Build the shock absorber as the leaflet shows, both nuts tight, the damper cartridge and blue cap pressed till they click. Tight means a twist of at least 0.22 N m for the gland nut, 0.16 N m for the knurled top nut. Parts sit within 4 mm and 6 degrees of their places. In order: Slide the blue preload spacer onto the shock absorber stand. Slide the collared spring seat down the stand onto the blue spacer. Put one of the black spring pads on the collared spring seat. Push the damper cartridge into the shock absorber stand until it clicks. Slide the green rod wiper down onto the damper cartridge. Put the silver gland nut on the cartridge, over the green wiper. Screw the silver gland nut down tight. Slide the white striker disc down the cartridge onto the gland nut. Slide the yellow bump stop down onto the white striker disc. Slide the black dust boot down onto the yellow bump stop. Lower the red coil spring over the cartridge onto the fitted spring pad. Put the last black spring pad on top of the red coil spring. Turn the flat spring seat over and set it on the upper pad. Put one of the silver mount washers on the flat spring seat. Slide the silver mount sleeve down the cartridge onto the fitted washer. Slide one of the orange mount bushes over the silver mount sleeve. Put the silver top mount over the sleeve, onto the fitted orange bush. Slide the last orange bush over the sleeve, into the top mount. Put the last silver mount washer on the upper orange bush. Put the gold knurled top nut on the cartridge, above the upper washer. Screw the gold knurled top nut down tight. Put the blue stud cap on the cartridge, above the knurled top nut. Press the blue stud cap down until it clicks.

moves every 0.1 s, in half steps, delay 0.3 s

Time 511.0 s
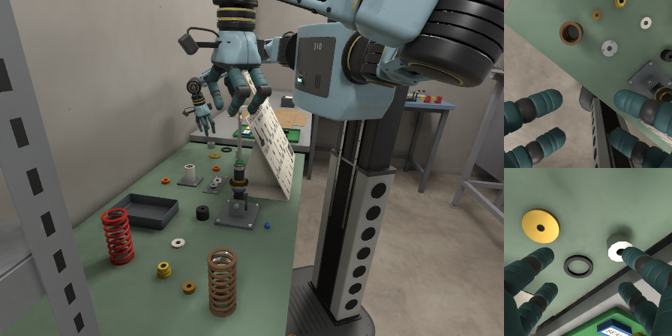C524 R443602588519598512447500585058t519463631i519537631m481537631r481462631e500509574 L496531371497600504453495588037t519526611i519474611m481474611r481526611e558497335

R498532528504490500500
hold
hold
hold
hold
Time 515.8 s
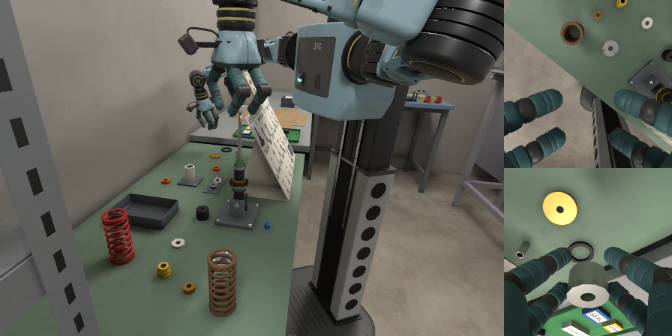C524 R448588575515597519427498568027t519478631i519522631m481525632r481475631e511509579 L496531371498600503453496588037t519526611i519474611m481474611r481526611e558497335

R543420374500484498500
R543424374500484498500r500519494
R543426374500482496500m500481494
R543430372500482496500r500520494
R543434368500482496500m500480493r500521494
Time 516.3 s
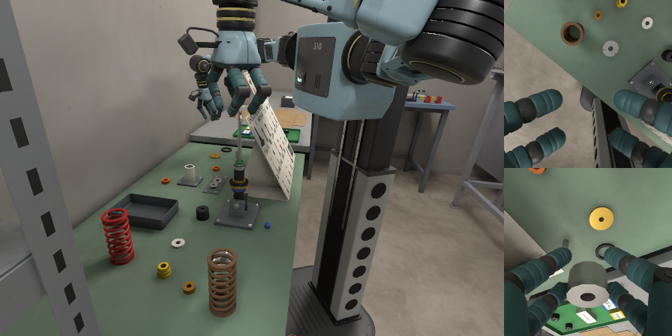C524 R454573553512597521420497560027t519478631i519522631m481525631r481475631e514508579 L496531370498600503453496588037t519526611i519474611m481474611r481526611e558497335

R543436366500482498500
R543438366498482498500m500479493r500522493e416472456 Le502500500
R543440366498482498500
R547442366500482498500r500523493
R547444366500482498500m500478492r500524492
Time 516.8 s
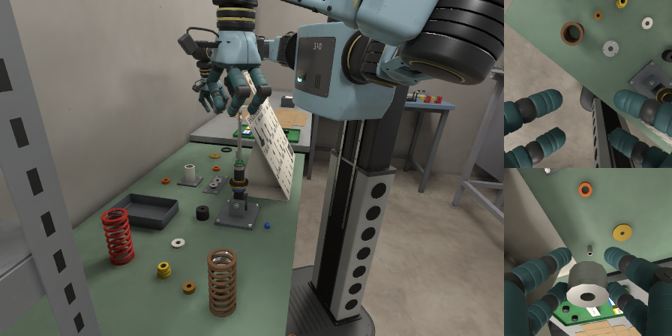C524 R463559525509597523412497548027t519478631i519522631m481525631r481475632e502505574 L496531370498600503453496588037t519526611i519474611m481474611r481526611e558497335

R547444364500482498500
R549446362498482496500m500477492r500524492e408450394
R551448362498482496500r500525492e417448382
R551452360498482498500m500476492r500525491e425450368
R551458358498482498500m500476491r500526491e435454358
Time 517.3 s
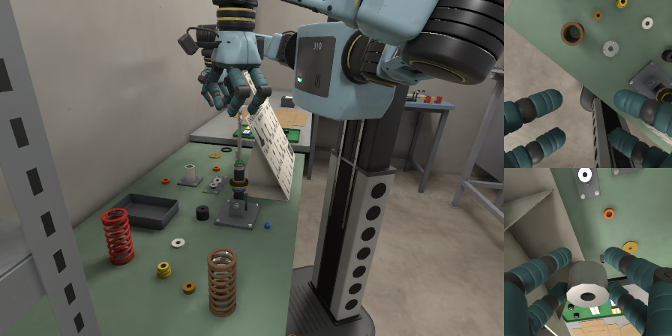C524 R470549501507597525408497538027t519478631i519522631m481525631r481475632e487499563 L496531370498600503453496588037t519526611i519474611m481474611r481526611e558497335

R551462356498482498500m500475491e447458350
R553464356498482498500r500527490e463456346
R555468356498482498500e479454344
R555470356498482498500m500474491e493460344
R551476362498482498500m500474490r500528489
